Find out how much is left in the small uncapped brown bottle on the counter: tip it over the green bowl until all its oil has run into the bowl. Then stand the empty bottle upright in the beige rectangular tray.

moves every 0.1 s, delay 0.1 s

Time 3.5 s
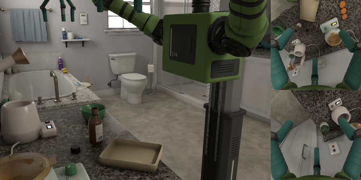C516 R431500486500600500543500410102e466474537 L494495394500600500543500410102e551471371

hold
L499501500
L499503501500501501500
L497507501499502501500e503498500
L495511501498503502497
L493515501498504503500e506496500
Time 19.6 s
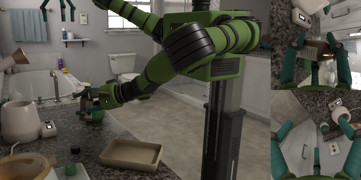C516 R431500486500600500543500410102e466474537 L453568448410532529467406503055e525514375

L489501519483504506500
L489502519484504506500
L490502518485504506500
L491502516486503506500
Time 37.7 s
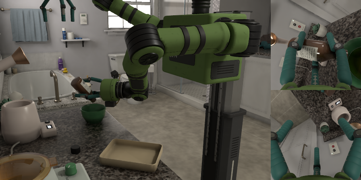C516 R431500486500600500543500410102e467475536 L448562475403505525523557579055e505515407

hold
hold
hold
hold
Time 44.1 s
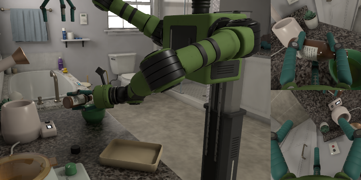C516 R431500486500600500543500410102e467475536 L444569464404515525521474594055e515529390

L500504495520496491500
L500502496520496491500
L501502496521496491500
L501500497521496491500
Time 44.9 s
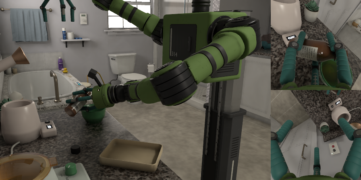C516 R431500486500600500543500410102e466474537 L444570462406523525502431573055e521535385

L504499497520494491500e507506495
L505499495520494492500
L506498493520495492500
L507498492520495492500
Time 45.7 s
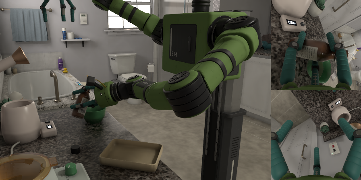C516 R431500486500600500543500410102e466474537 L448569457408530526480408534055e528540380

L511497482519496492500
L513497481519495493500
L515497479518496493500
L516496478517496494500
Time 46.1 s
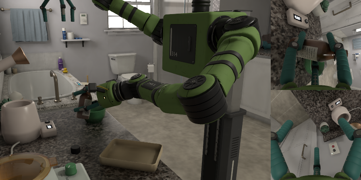C516 R431500486500600500543500410102e466474537 L452568451410532528470405512055e535541374

L517496476516496495500e528497480
L518497476515496495500
L519496475514496496500
L520496475513497496500
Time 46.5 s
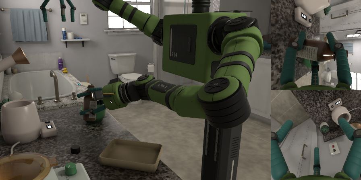C516 R431500486500600500543500410102e466475537 L458567443410533530464407493055e544541368

L522497475511497496500
L523498475510498496500
L523498475508498497500
L522499475506498498500
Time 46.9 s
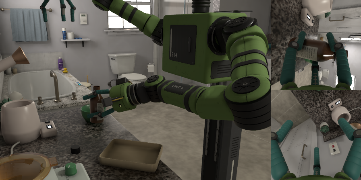C516 R431500486500600500543500410102e466475537 L465566435411533531460411480055e556540362

L522500476505499499500
L521500477
L522502477
L521502478
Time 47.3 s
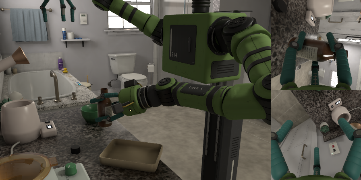C516 R431500486500600500543500410102e466475537 L472566427411532532459412474055e568537358

L521504479
L520505481
L519506482
L518506483
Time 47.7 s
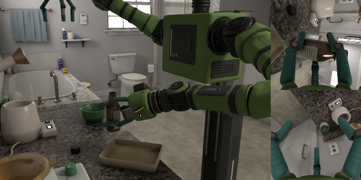C516 R431500486500600500543500410102e466475537 L479567420411532532459412474055e580533357

L516507483
L516509485
L514510486
L513510488
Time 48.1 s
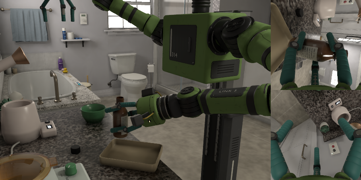C516 R431500486500600500543500410102e466475537 L485569415411532532459412474055e588530357

L511511489
L509511491
L508512492500500499504
L507511493
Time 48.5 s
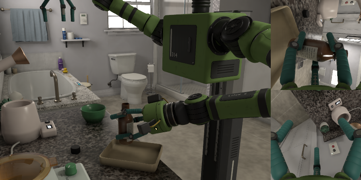C516 R431500486500600500543500410102e466475537 L488573411411532532459412474055e594529358

L506511494
L506510496
L504509496
L503508497
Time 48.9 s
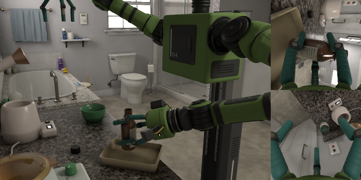C516 R431500486500600500543500410102e466475537 L490576410411533532458413474055e596530358

L501506498
L501504499
L501503499
hold
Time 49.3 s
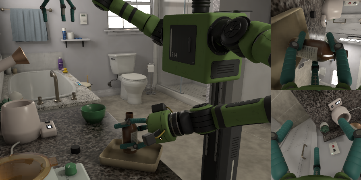C516 R431500486500600500543500410102e466475537 L491578409411533532458413474054e597531359

hold
hold
hold
hold
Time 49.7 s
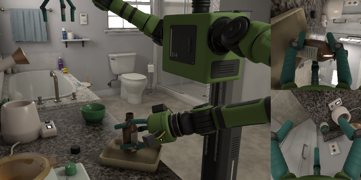C516 R431500486500600500543500410102e466475537 L491579409411533532458413474054e597531359

L500501500
hold
L500503500
L499504501
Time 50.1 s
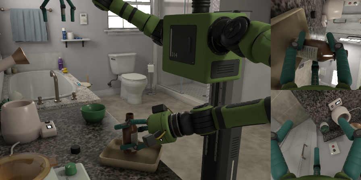C516 R431500486500600500543500410102e466475537 L491579409411533532458413474054e597531359

L499506501
L499506501
L500506500
L501505499
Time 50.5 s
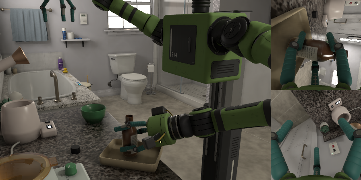C516 R431500486500600500543500410102e466475537 L491581409411533532458413474054e597532359

L501504499
hold
hold
L500503499
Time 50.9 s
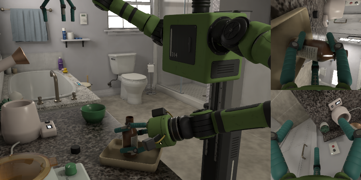C516 R431500486500600500543500410102e466475537 L491581409411532532459413474054e597533359

Le498498499
hold
hold
hold
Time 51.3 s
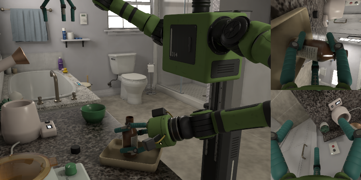C516 R431500486500600500543500410102e466475537 L491581409411532533459413474054e596533359

hold
hold
hold
hold
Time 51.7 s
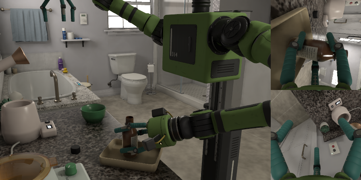C516 R431500486500600500543500410102e466475537 L491581409411532533459413474054e596532359

L501503499500499500515
L501503499500500500504
L501502500500500500512
L499499500
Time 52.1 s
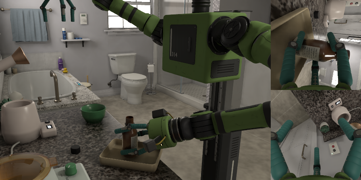C516 R431500486500600500543500410102e466475537 L491582408411532532459413474059e596533359

L499499500500500500513
L499499499
hold
hold
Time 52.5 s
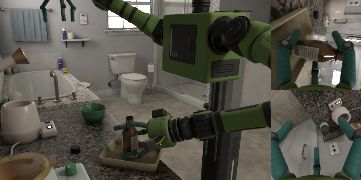C516 R431500486500600500543500410102e466475537 L491582408411532532459413474078e596533359

L500500499
hold
L501499499
L502497499
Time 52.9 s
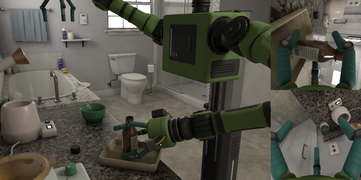C516 R431500486500600500543500410102e466475537 L491582408411532532459413474078e596533359

L504496499
L506494498
L508492497
L509490496
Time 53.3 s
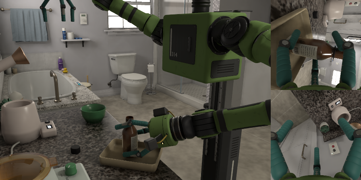C516 R431500486500600500543500410102e466475537 L492581408411533532459413474078e597531359

L510488496
L512487495500501500500
L514485493500502500500
L515484492500504500500
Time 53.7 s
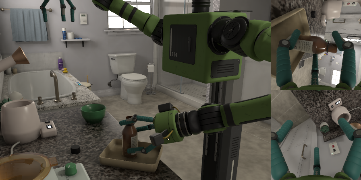C516 R431500486500600500543500410102e466475537 L496576406411532532459413474078e601526359

L515483492500506500500
L515482492500506500500
L515483491500506500504
L515482489500506500500
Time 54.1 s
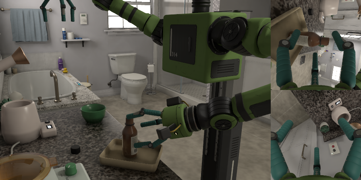C516 R431500486500600500543500410102e466475537 L501571403413533537457413477078e605517359

L515482488500507500512
L515482487501507500500
L515484487501507500518
L513484486501506500500
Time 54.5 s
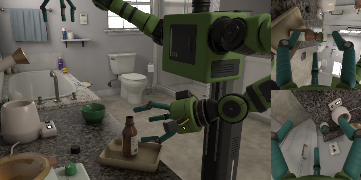C516 R431500486500600500543500410102e466475537 L506565399416532543456412480078e607505360

L511485485500506500518
L509486485500505500500e492469504
L507488485500505500500
L505489487500504500500
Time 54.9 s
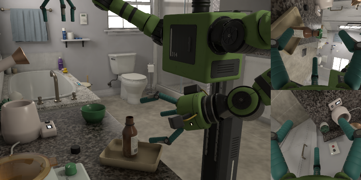C516 R431500486500600500543500410102e466475537 L509560394419533549455413483102e606494362

L503491489500504500500e490482502
L502494492
L502496494500502500500e490488500
L501498496
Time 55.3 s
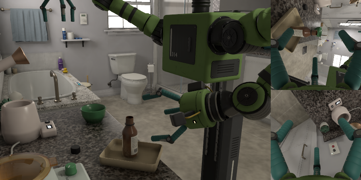C516 R431500486500600500543500410102e466475537 L511557391421533552454413485102e603487362

hold
hold
hold
hold
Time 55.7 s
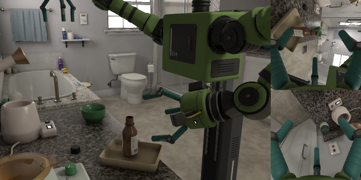C516 R431500486500600500543500410102e466474537 L511557390421533553454413485102e601485362

hold
hold
hold
hold
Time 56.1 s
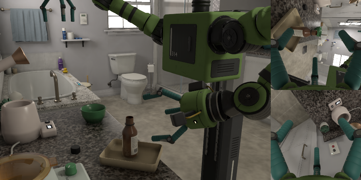C516 R431500486500600500543500410102e466474537 L511557390421533553454413485102e601485362

hold
hold
hold
hold
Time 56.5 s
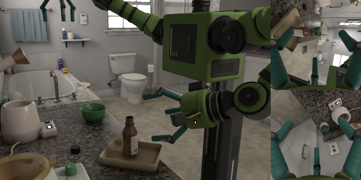C516 R431500486500600500543500410102e466474537 L511557390421533553454413485102e601485362

hold
hold
hold
hold
